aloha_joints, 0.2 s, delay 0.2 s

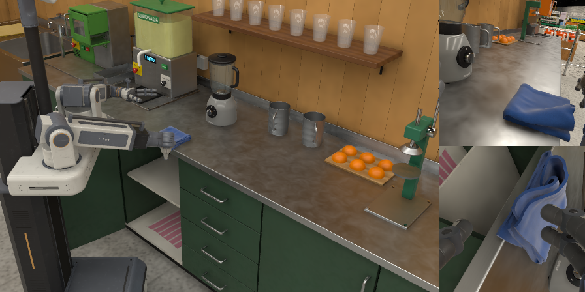R joints -25 72 44 58 -67 -97, 417 213 938, -14 80 -58, -10 58 81, 64, tips 0 -46 146, 12 34 147, -12 36 147. L joints 85 70 67 86 -110 -15, 308 523 1069, 90 -42 5, -43 -90 9, 126, tips 0 76 146, 12 -74 147, -12 -74 147. Torso joints 715. Camera 628 -1809 2073, 2 87 -49, 100 -2 1
[1.490, 1.220, 0.067, 1.496, -1.923, -0.270, 1.00, 0.000, 0.076, 0.146, 0.012, -0.074, 0.147, -0.012, -0.074, 0.147, -0.437, 1.257, 0.044, 1.012, -1.178, -1.685, 0.51, 0.000, -0.046, 0.146, 0.012, 0.034, 0.147, -0.012, 0.036, 0.147, 0.715]

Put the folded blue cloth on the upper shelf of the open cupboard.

[1.490, 1.219, 0.067, 1.496, -1.922, -0.271, 1.00, 0.000, 0.076, 0.145, 0.012, -0.074, 0.146, -0.012, -0.073, 0.147, -0.400, 1.118, 0.037, 1.307, -1.118, -1.909, 0.30, 0.000, -0.029, 0.146, 0.012, 0.024, 0.147, -0.012, 0.024, 0.147, 0.715]
